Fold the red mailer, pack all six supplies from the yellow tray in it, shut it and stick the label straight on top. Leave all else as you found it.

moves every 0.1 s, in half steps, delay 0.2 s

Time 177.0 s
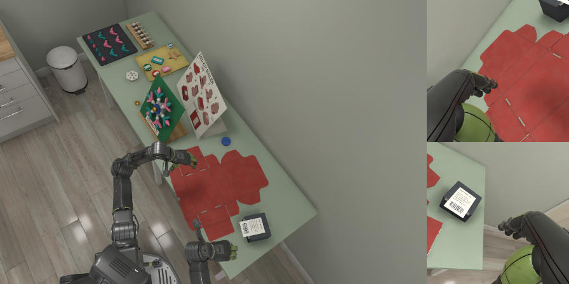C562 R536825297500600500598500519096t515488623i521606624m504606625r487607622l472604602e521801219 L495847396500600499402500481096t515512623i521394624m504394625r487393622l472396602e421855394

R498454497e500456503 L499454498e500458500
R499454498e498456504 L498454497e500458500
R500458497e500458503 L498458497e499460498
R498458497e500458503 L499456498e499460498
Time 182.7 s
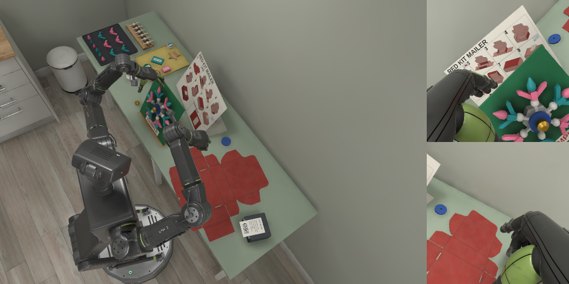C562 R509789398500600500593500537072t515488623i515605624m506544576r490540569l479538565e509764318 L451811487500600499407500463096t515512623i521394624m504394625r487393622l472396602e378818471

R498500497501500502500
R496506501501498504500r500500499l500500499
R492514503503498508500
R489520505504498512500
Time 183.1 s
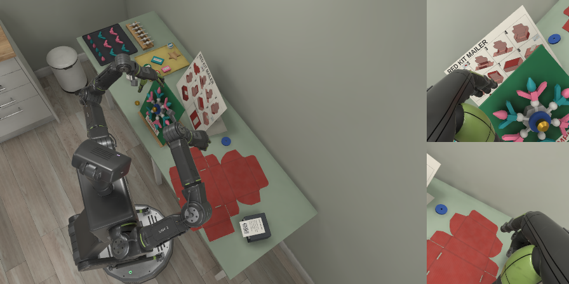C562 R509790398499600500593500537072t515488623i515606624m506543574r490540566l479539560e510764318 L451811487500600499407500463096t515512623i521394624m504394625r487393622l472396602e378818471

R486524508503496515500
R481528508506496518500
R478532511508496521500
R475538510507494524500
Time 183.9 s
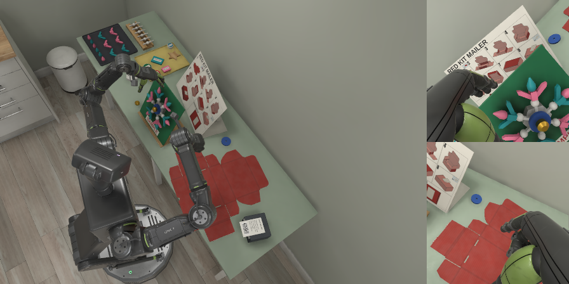C562 R500803403470595507587524544072t515488623i515606624m506543574r490540566l478539560e516775319 L451811487500600500407500463096t515512623i521394624m504394625r487393622l472396602e378818471

R453538509510498545500e518566504
R449536507511498546500e516574506
R446532507510500549500e513578505
R445528505508502553500e511584502
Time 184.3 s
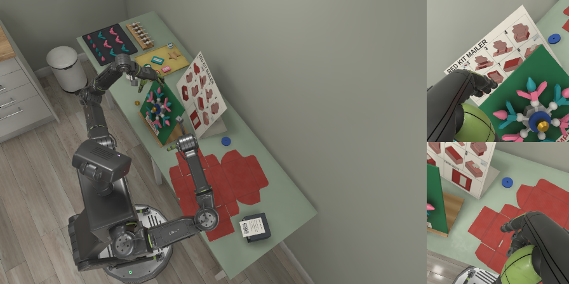C562 R489812406443581512575546548072t515488623i515606624m506543574r490540566l478539560e520789320 L451811487500600499407500463096t515512623i521394624m504394625r487393622l472396602e378818471

R445520502509502557500
R447512498508504560500
R450508496507506561500
R454498494506506564500e490600493
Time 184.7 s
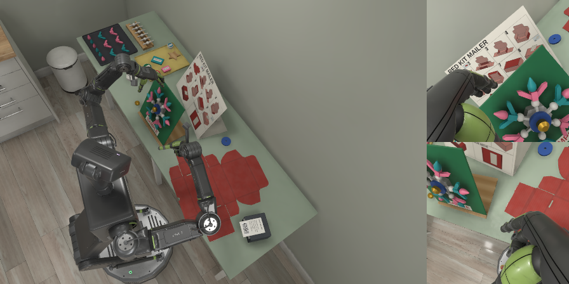C562 R476817408415550518552569551072t515488623i515606624m506543574r490540566l478539560e523806320 L451811487500600500407500463096t515512623i521394624m504394625r487393622l472396602e378817471

R460494492504508568500e481606491
R470488489503510569500e475604486
R481482487501510570500e470600482
R490484483499510574500e461602479
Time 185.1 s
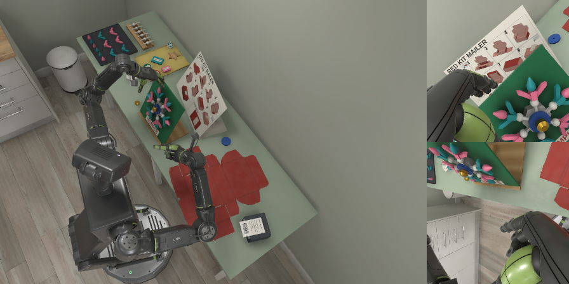C562 R466814408403504524516584552072t515488623i515606624m506543574r490540566l478539560e521828317 L451811487500600499407500463096t515512623i521394624m504394625r487393622l472396602e378818471

R499482481497510576500e453600475
R511482480496512577500e445594471
R524486478494512578500e438592468
R533490474494510578500e430586467
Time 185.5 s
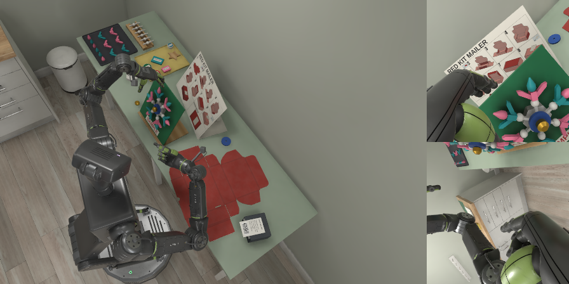C562 R466809405418453532473582551072t515488623i515606624m506543574r490540566l478539560e513849312 L451811487500600499407500463096t515512623i521394624m504394625r487393622l472396602e378818471

R541498471494510578500e423580464
R547506469491510577500e418572460
R554516466491510577500e412566459
R559526463491510577500e407558456
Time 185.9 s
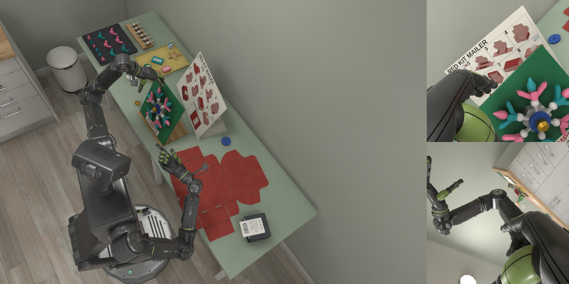C562 R475806400460418541435557551072t515488623i515606624m506543574r490540566l478539560e498868304 L451811487500600499407500463096t515512623i521394624m504394625r487393622l472396602e378818471

R560538460491510577500e404550455
R559546458491510577500e400540453
R556556455493510576500e399532454
R551566451492508575500e399522454
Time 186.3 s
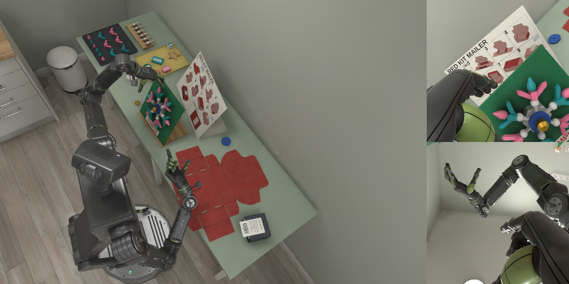C562 R491813393514414549417517553072t515488623i515606624m506543574r490540566l478539560e479880293 L451811487500600499407500463096t515512623i521394624m504394625r487393622l472396602e378818471

R546574448493508573500
R539578445494510571500
R531584444493510569500
R523586442493510566500
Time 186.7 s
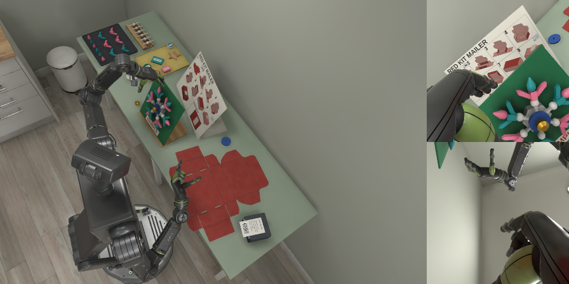C562 R504829383560439552423474559072t515488623i515606624m506543574r490540566l478539560e457885283 L451811487500600499407500463096t515512623i521394624m504394625r487393622l472396602e378818471

R514586441496510564500
R508586438495510562500
R500584438496510560500
R492580440496512557500
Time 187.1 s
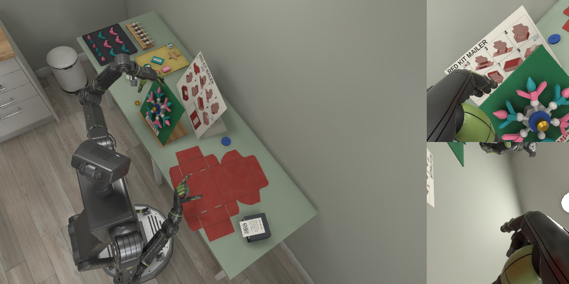C562 R509849370585478549448445565072t515488623i515606624m506543574r490540566l478539560e438883272 L451811487500600500407500463096t515512623i521394624m504394625r487393622l472396602e378818471

R485576442497512554500
R481572442497512551500
R478568442498510548500
R473562445497510544500
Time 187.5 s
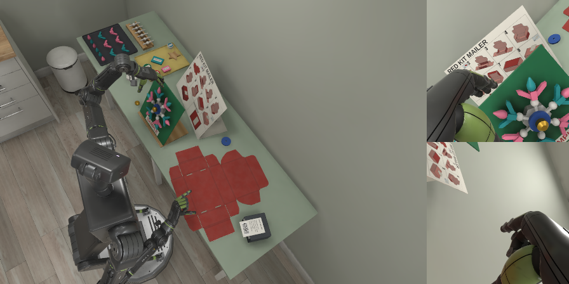C562 R507868357589517542480431570072t515488623i515606624m506543574r490540566l478539560e421876264 L450811487500600500407500463096t515512623i521394624m504394625r487393622l472396602e378818471

R472556446496510542500
R470550450496510540500
R470544455497510537500
R471538459498510531500
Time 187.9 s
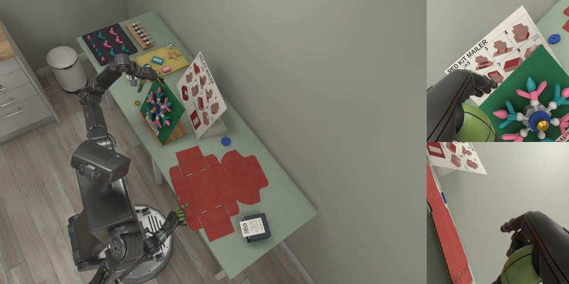C562 R501883345581547535508431572072t515488623i515606624m506543574r490540566l478539560e410866257 L450811487500600500407500463096t515512623i521394624m504394625r487393622l472396602e378818471

R472532464498508528500
R473528465497508527500
R476522470496508522500
R481518474498506518500
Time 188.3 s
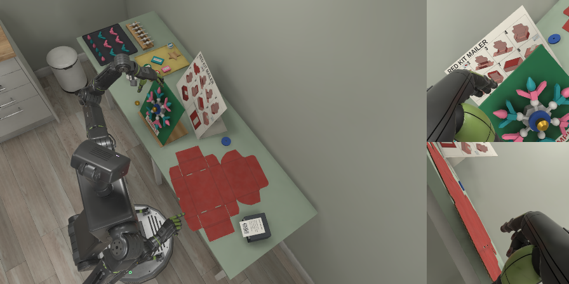C562 R493892336570565529529437572072t515488623i515606624m506543574r490540566l478539560e402858253 L450811487500600500407500463096t515512623i521394624m504394625r487393622l472396602e378818471

R485516479499504516500
R487512485498504511500
R492508489499504508500
R496504491499502506500
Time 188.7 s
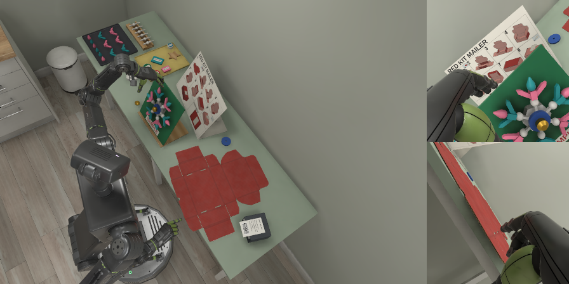C562 R488896331562574526540442571072t515488623i515606624m506543574r490540566l478539560e398852251 L450811486500600500407500463096t515512623i521394624m504394625r487393622l472396602e378818471

R499502496
hold
hold
hold
hold
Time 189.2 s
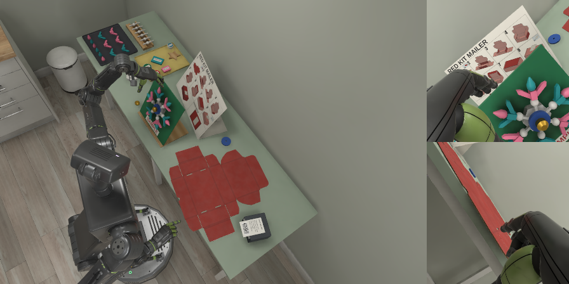C562 R487897330560576524542444571072t515488623i515606624m506543574r490540566l478539560e397850251 L450811487500600500407500463096t515512623i521394624m504394625r487393622l472396602e378818471

hold
R503498498
hold
R503500498
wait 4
L508500497
L511500495499502498500
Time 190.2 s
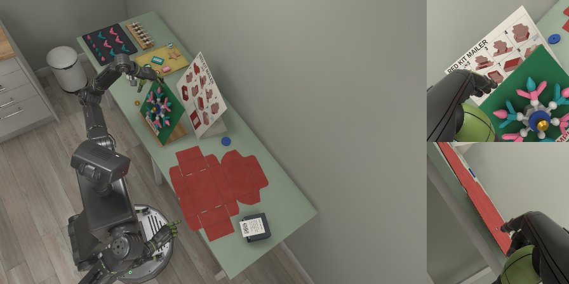C562 R487897329560576524542444571072t515488623i515606624m506543574r490540566l478539560e397850251 L450811487500600500407500463096t515512623i521394624m504394625r487393622l472396602e378818471

L514502492499502496500
L517502490498502494500e508514501
L522502489498504494500e514514502
L525502487498504494500e514512502
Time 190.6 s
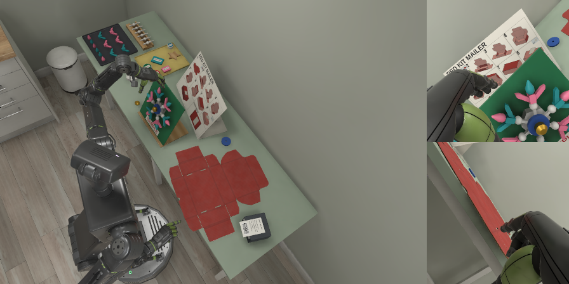C562 R487897329560576524542444571072t515488623i515606624m506543574r490540566l478539560e397850251 L452812485502600499407502464096t515512623i521394624m504394625r487393622l472396602e378818471

L530502484497506492500e514512502
L535502480497508492500e515514504
L537498476497508490500e518512504
L541498471497508490500e521514505
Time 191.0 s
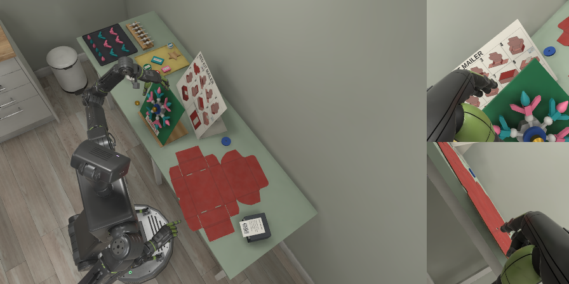C562 R487897329560576524542444571072t515488623i515606624m506543574r490540566l478539560e397850251 L458812483507600497406506467096t515512623i521394624m504394625r487393622l472396602e381821472

L546496468497510490500e525512504
L549492462498512487500e528512505
L551490459498512487500e532512507
L552492453497514490500e536510506
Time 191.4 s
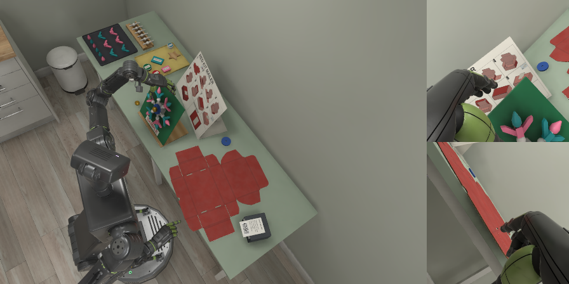C562 R487897329560576524542444571072t515488623i515606624m506543574r490540566l478539560e397850251 L467812476515599494404513474096t515512623i521394624m504394625r487393622l472396602e385822473

L551490447499518491500e539504507
L552494439499524491500e543506506
L552500429499528496500
L550496425502528496500
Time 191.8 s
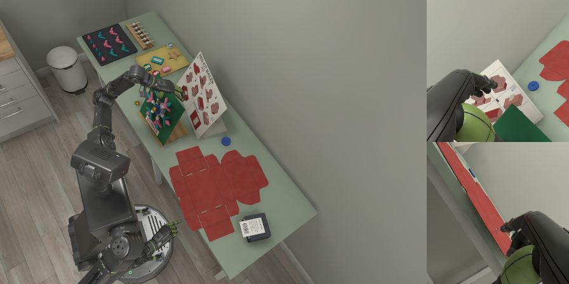C562 R487897329560576524542444571072t515488623i515606624m506543574r490540566l478539560e397850251 L478810466521597491403520486096t515512623i521394624m504394625r487393622l472396602e393823474

L546494423502528496500e545492505
L540494422503528498500e538484505
L535494421506528498500e540478504
L530494422506526498500e540476504
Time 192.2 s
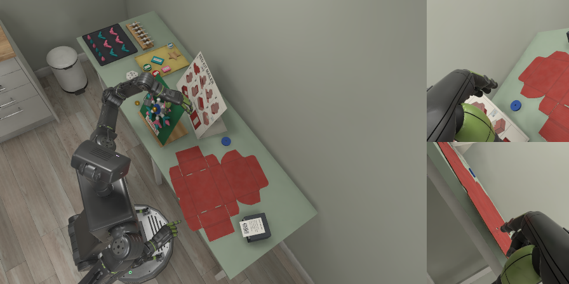C562 R487897329560576524542444571072t515488623i515606624m506543574r490540566l478539560e397850251 L488809449521597488403522507096t515512623i521394624m504394625r487393622l472396602e403823476

L524494424507526500500e538470502
L518496428508524501500e537468501
R502498499 L515496431510522500500e532462500
L512500437510520500500e524464500
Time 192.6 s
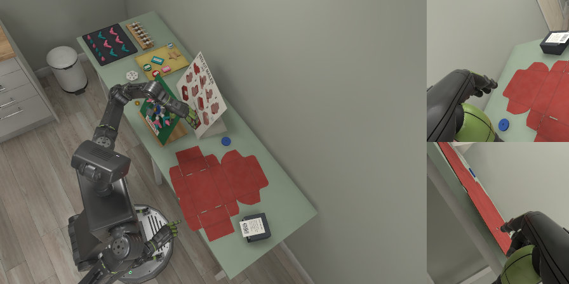C562 R487897329560576524542444571072t515488623i515606624m506543574r490540566l478539560e397850251 L493809433519598490406521528096t515512623i521394624m504394625r487393622l472396602e413817476

L508500445511518502500e526464499
Re502502499 L504504450510516503500e520464498
L502504457510514503500e517464496
L502502464510512503500e514464495
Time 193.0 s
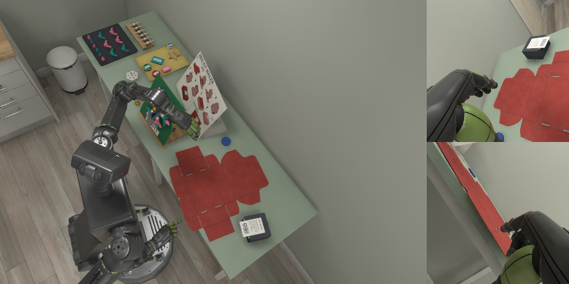C562 R488897329560576524542444571072t515488623i515606624m506543574r490540566l478539560e397850251 L495809420516599495411517542096t515512623i521394624m504394625r487393622l472396602e419809476

L499504471510510503500e512470496
L500504476508508501500e509474496
L501502480508506501500e506476498
L500506486507504503500e505482497
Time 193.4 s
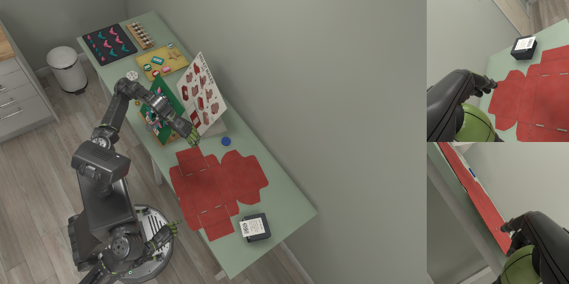C562 R487897329560576524542444571072t515488623i515606624m506543574r490540566l478539560e397850251 L495810413514599501415511551096t515512623i521394624m504394625r487393622l472396602e423802475

L499500488504504502500e502486499
Le502494499
L500498497
hold
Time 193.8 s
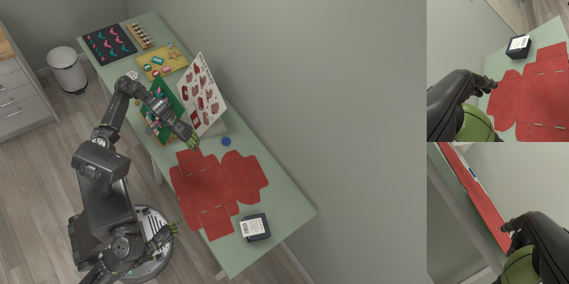C562 R488897329560576524542444571072t515488623i515606624m506543574r490540566l478539560e397850251 L494811411513599505416508554096t515512623i521394624m504394625r487393622l472396602e424797474

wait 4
L502498499
L503498498
hold
hold
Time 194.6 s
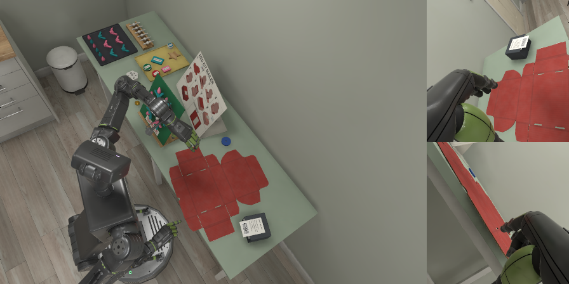C562 R488897329560576524542444571072t515488623i515606624m506543574r490540566l478539560e397850251 L495811411513599505416508554096t515512623i521394624m504394625r487393622l472396602e424797474

hold
R501502502 L507514495502504499500m500501500r500501500
R501506504 L513532491503510498500t500499500m500501500r500502500l500501501
R502514506 L523552484505514497500t500494502i500503501m500502500
R502518506 L529566479507518495500t500497501m500503500r500503500l500502501
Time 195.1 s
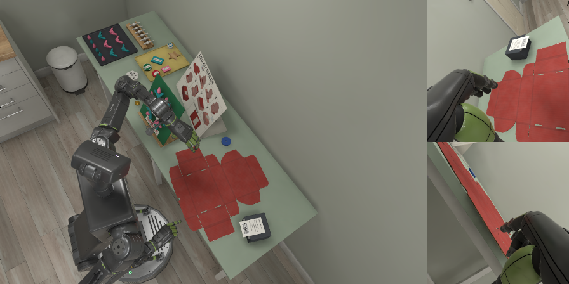C562 R488897330560576524542444571072t515488623i515606624m506543574r490540566l478539560e397850251 L495812410513599505417508555096t515512623i521394624m504394625r487393622l472396602e425797474

R501520504 L533572477507520495500r500502500
R501518504 L533574477507520495500t500499500i500502500m500501500r500503500l500502501
R502518506 L534576478505520494500t500494501i500503501e521530495
R503518508 L535576480505520494500t500498500i500503500m500503500r500503500
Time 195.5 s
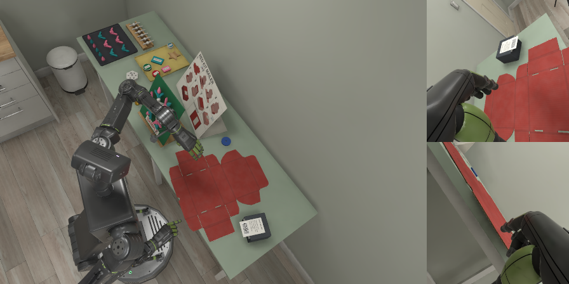C562 R488901331560576524542444571072t515488623i515606624m506543574r490540566l478539560e397852253 L501826406517598507425508566096t515509624i521397625m504397625r488397622l472398603e429804474

R502518506 L534576478507520495500t500495501i500504501l500501501
R503518505 L530578476507520495500t500500499i500502499m500504500r500502500l500499500
R505516507 L527576476505518494500t500493501i500502500m500502500l500502501
R506514508 L525574477505518494500t500500499i500501499m500503500r500503500
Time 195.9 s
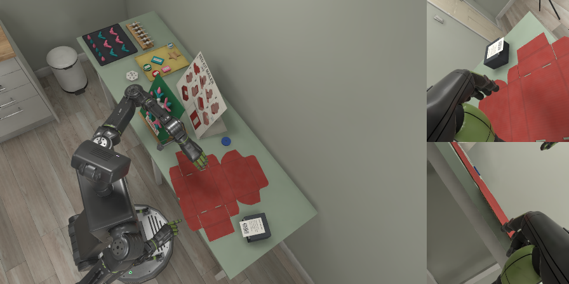C562 R488905332560576524542444571072t515488623i515606624m506543574r490540566l478539560e398855255 L508842402521597509436507577089t515504625i521401626m504399625r488400622l472399604e435811472

R506510508 L525572477507520493500t500494500i500503500m500503500l500503501
R505508507 L527574479508520494500t500501499i500502500m500503500r500503500l500501501
R506508505 L526572481507518495500t500494500i500504500m500503500
R509506506 L523570481504518495500t500502500i500501500r500502500l500499500e520528483
